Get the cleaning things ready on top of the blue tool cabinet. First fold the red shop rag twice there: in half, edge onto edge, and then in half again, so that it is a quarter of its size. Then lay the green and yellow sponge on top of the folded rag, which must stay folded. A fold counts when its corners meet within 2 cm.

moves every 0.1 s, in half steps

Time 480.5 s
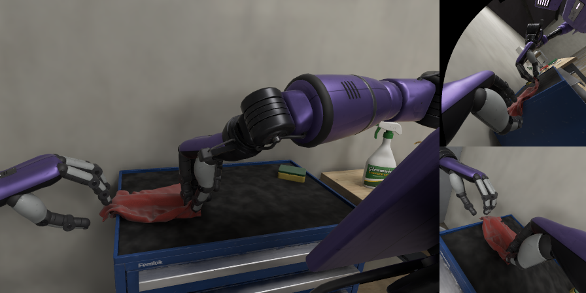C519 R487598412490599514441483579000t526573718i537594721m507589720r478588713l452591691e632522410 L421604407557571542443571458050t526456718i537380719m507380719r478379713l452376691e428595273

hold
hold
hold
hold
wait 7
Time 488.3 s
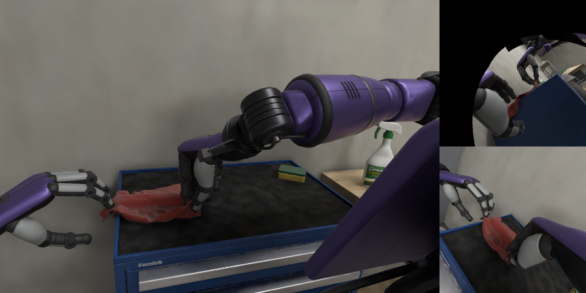C519 R487598412490599514441483579000t526573718i537594721m507589720r478588713l452591691e632522410 L423611406566556549455583466081t526472718i537364720m507364719r478363713l452360691e433605275

L526496514499494503500t500488500i500509500m500509500r500509500l500509500e503506503
L548494527496488506500t500486500i500512500m500512500r500512500l500512500e505512485
L558490532496486506500t500489500i500512500m500512500r500512500l500512500e508516480
L555486529498486505500t500501500i500501500m501500500r500506500l500506500
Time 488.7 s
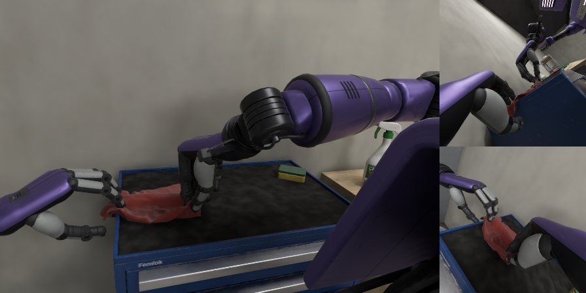C519 R487598412490599514441483579000t526573718i537594721m507589720r478588713l452591691e632522410 L431611411561561551454579460057t527459718i537376720m507376719r478375713l452371691e433606268

L536484517499488504500t500493499i500505499m500501500r500505500l500505500
L517480505501492502500t500498500i500504500m500505500
L503476497503494501500m500505500
L501476496502494499500t500503500m500504500
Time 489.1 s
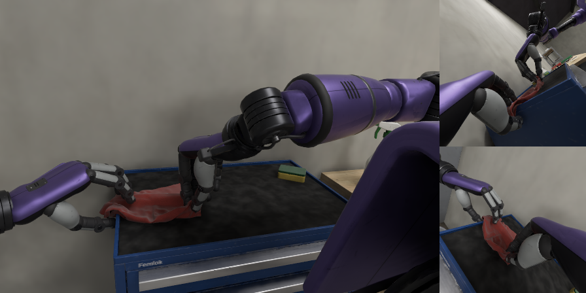C519 R487598412490599514441483579000t526573718i537594721m507589720r478588713l452591691e632522410 L435607414555565553454576455050t526457717i537380719m507379719r478380713l452376691e433605262

L495474493t500494499i500502499m500500499r500504500l500504500
L493472492t500493499i500503499
L490474491t501492499m500501500
L490476491t500501501i500499501m500500501
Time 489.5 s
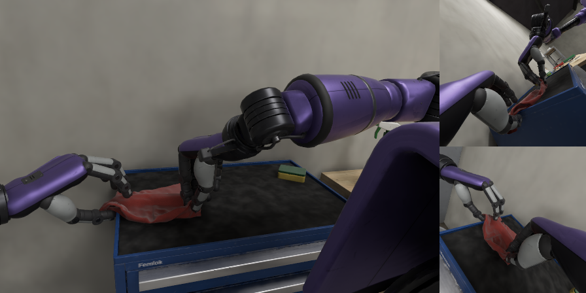C519 R487598412490599514441483579000t526573718i537594721m507589720r478588713l452591691e632522410 L434602414554564554455577455043t527451716i537383719m507380718r478383713l452380691e432604261

L491482493500500500500t500497499i500502500m500502500r500502500l500502500
L495490493t500505501i500498500m500501500r500496500l500497500
L498498494t500504501
hold
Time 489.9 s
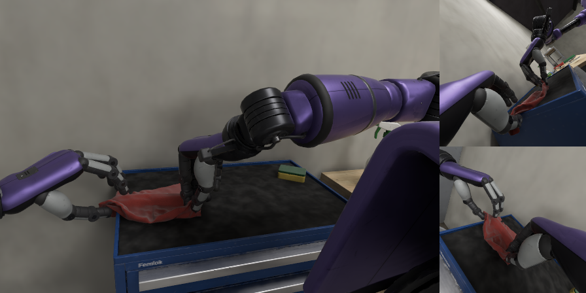C519 R487598412490598514441483579000t526573718i537594721m507589720r478588713l452591691e632522410 L432600413554564554455577454043t527452717i537383719m507381719r478382713l452379691e431603261

Li500499501
hold
hold
hold
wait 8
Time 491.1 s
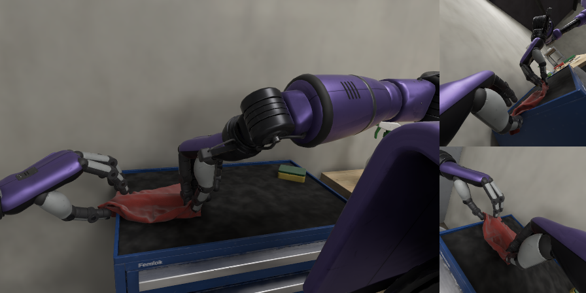C519 R487598412490599514441483579000t526573718i537594721m507589720r478588713l452591691e632522410 L432600413554564554455577454048t526455718i537381720m507381719r478380713l452377691e431603261

hold
hold
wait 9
L487498477e497494514
L469496460e491484505
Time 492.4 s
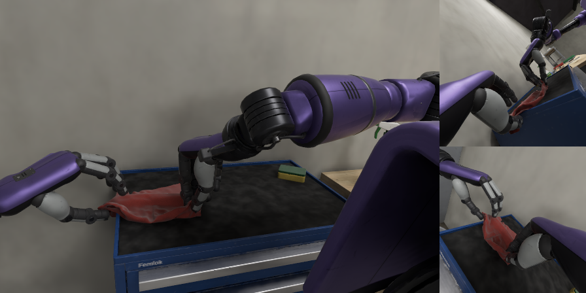C519 R487598412490599514441483579000t526573718i537594721m507589720r478588713l452591691e632522410 L430600410554564554455577455048t526455718i537381720m507381719r478380713l452377691e431602260

L443482459494500506500
L430472472484500514500
L438466493480502520500e471438566
L453472506478502523500e479452582
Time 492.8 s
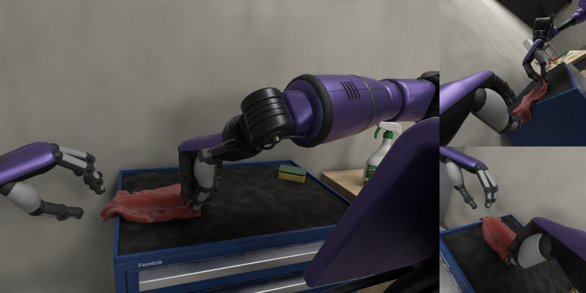C519 R487598412489598514441483579000t526573718i537594721m507589720r478588713l452591691e632522410 L417596406549574547447567448048t526455718i537381720m507381719r478380713l452377691e426592262

L464480519478498523500e488466590
L469486532482496519500e497478597
L476488539485496518500e504484603
L480490545488496519500e506480604
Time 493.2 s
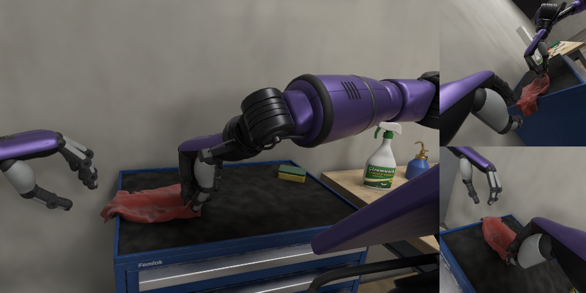C519 R487598412489598514441483579000t526573718i537594721m507589720r478588713l452591691e632522410 L410595413539585535439552440048t526455718i537381720m507381719r478380713l452377691e424586279

Re499518503 L481490552488496519500
L486490548491496516500
L491494539494496513500
L494494524498496511500
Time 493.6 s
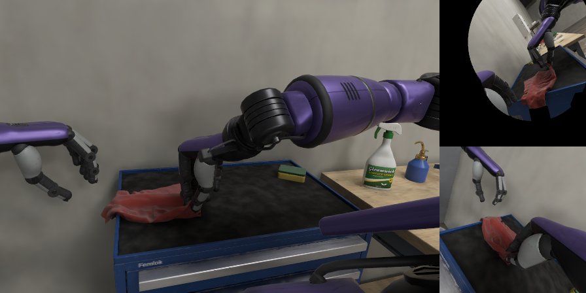C519 R486598412489598514441483579000t526573718i537594721m507589720r478588713l452591691e632523410 L406594422532591527435542436048t526455718i537381720m507381719r478380713l452377691e425580295

L498494507
hold
hold
hold
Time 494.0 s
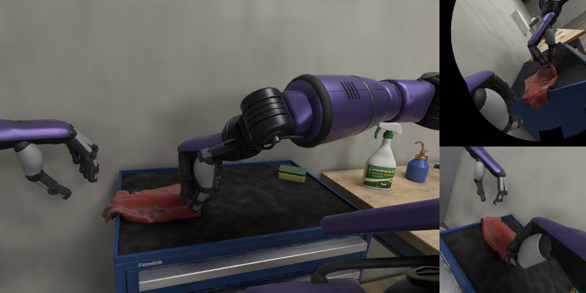C519 R487598412490599514441483579000t526573718i537594721m507589720r478588713l452591691e632523410 L405594423529592528435540436048t526455718i537381720m507381719r478380713l452377691e425579295

hold
L501498497
hold
hold
hold
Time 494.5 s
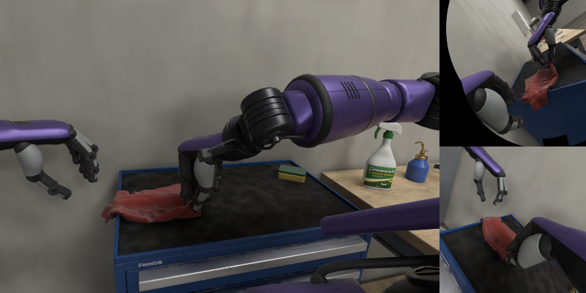C519 R487598412490599514441483579000t526573718i537594721m507589720r478588713l452591691e632523410 L405594423529591528435541436048t526455718i537381720m507381719r478380713l452377691e425579295

hold
hold
hold
hold
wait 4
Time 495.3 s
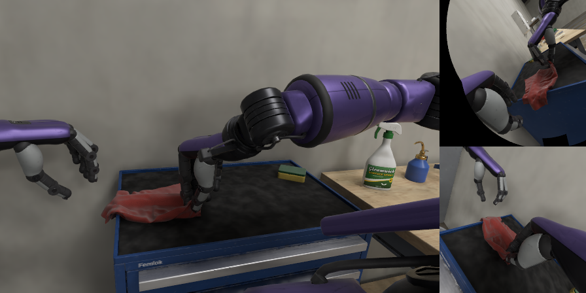C519 R487598412490599514441483579000t526573718i537594721m507589720r478588713l452591691e632523410 L405594423529591529435541436048t526455718i537381720m507381719r478380713l452377691e425579295

hold
hold
hold
hold
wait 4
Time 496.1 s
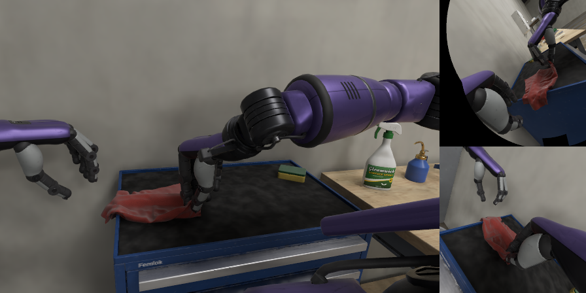C519 R487598412490599514441483579000t526573718i537594721m507589720r478588713l452591691e632523410 L405594423529591529435541436048t526455718i537381720m507381719r478380713l452377691e425579295

hold
hold
hold
hold
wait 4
